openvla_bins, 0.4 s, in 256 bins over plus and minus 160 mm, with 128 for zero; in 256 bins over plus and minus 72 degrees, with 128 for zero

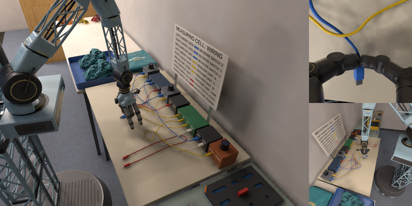R -164 78 1317, 2 81 58, 60 46 -65, 0, tips 0 -13 158, 30 97 175, 0 7 160, -30 99 175. Base. Camera 909, 1 -79 -62

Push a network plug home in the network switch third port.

136 114 122 128 116 117 0 128 128 128 128 128 128 128 128 128 128 128 128 128 128 128
